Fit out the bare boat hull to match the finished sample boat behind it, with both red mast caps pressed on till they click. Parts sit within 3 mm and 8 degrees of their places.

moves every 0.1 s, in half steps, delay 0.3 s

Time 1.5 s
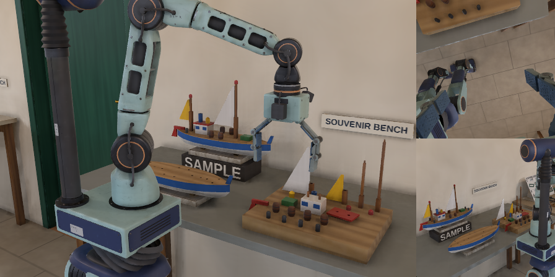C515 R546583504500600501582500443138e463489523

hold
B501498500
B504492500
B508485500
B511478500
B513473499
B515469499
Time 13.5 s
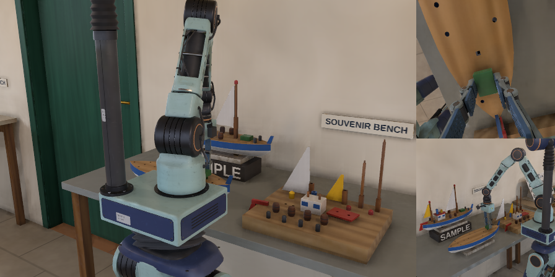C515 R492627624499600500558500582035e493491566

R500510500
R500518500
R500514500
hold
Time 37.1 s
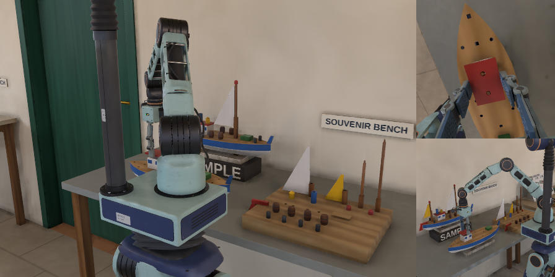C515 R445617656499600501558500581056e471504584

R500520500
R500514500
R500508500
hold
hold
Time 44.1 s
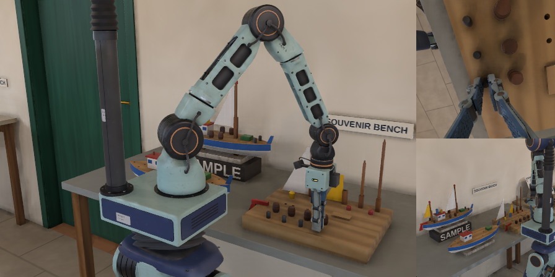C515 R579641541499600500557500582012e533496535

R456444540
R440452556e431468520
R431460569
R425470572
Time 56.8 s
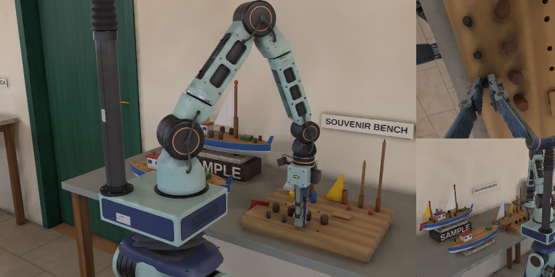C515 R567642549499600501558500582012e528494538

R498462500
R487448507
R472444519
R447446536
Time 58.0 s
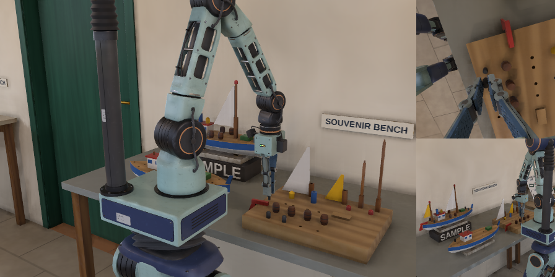C515 R539622568500600500558500582012e497480535

R408486562
R408488562500500502500
R406490563
R407490565
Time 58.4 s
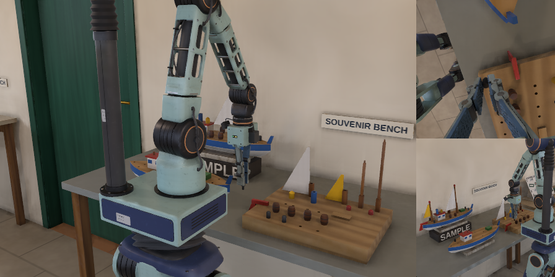C515 R520618580500600500558500582012e489479535

R409490564
R409492564
R409492566
R410490568
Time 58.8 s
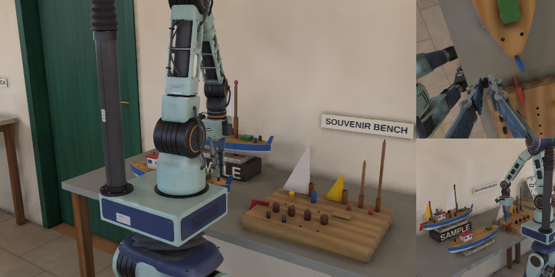C515 R500616594500600500558500582012e486479538

R412490568
R412492568
R414494567e478518553
R414494567
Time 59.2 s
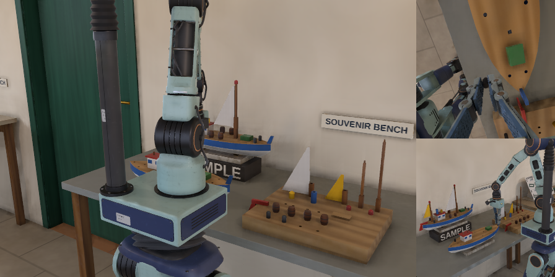C515 R480614608500600500558500582012e484482547

R414496569
R415496571
R415496573
R417500572
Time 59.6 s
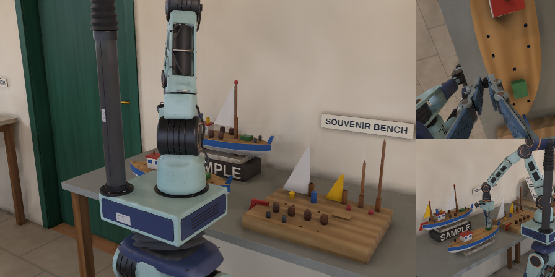C515 R461612623500600500558500582012e479486560

R420504574
R421508580
R425512581
R437522576
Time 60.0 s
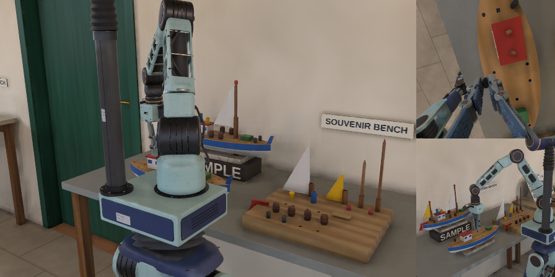C515 R443612638500600500558500582012e472495573

R449534568
R470540545
R487538522
R498524507
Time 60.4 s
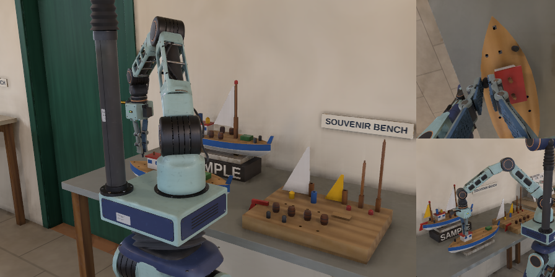C515 R428615655500600499558501582012e464509587

R500510502
hold
R500502500
hold
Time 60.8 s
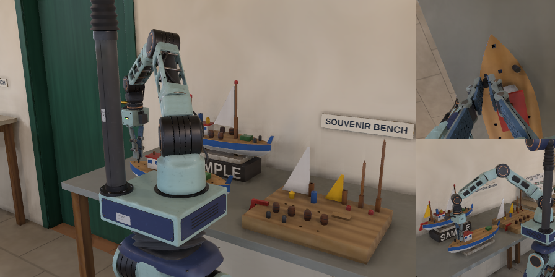C515 R425622660499600500558500582012e463513590

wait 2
R500508500
R500516500
R500518500
R498514500
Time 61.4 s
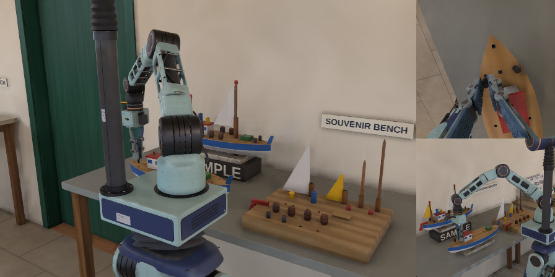C515 R425622660499600501558500582012e463513590

R498510500
R500508500
R500508498
R500510500
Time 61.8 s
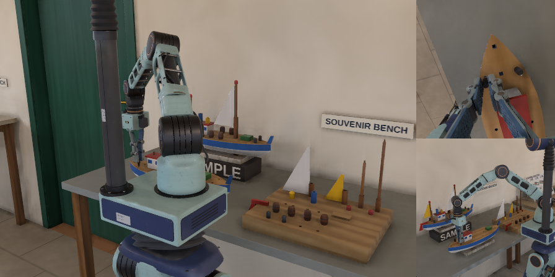C515 R425626660499600500558500582012e462515591

hold
R500502500
hold
hold
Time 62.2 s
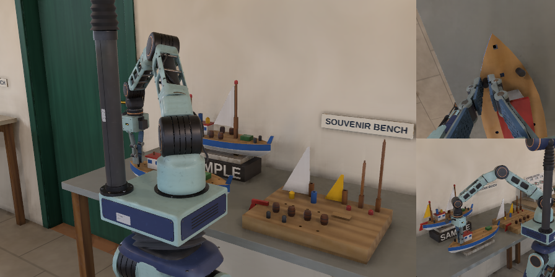C515 R425628660499600501558500582012e462515592

R500510500
R500516500
R500514500
hold
hold
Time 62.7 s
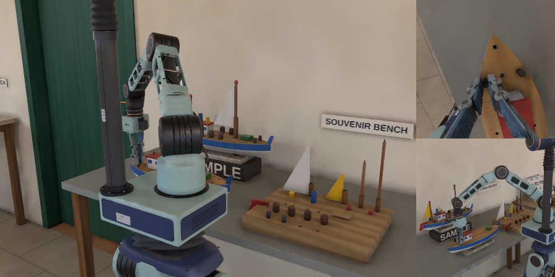C515 R425629660499600500558500582012e462516592

R500504500500500500515
hold
R500502500
hold
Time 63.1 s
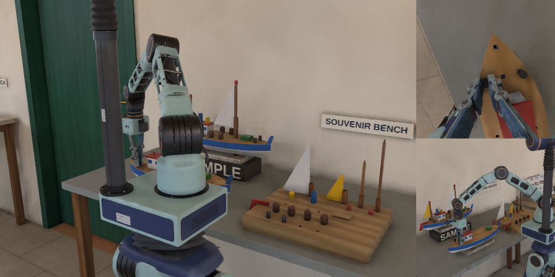C515 R425630660499600501558500582012e462516592

hold
hold
hold
hold
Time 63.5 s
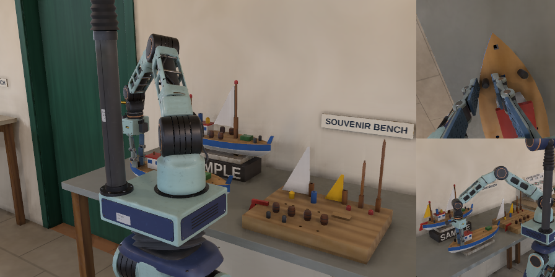C515 R425630659499600501558500582028e462516592

R500480500
R501460498
R507442488
R518434473
R539440451
R557456432
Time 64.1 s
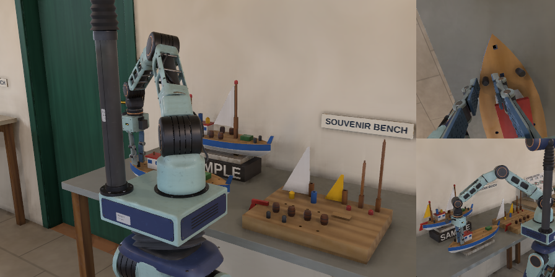C515 R425625659499600501558500582028e463512589

R570474425
R576484423498500500505
R581492422
R584496423
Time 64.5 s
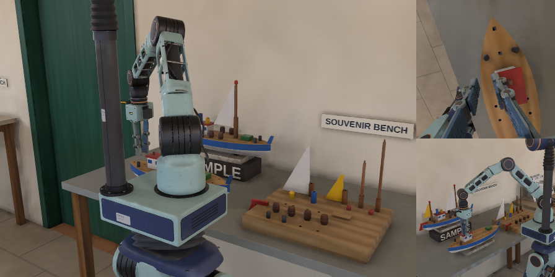C515 R434613648499600502558499582028e471498577

R587500427
R587502429
R586504431
R586506431
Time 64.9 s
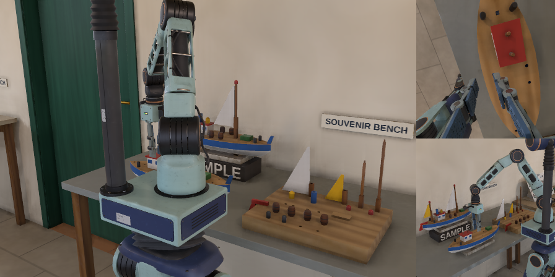C515 R452612631498600502558500582033e479488562

R588508430
R586508433498500499505
R589508434
R589508436
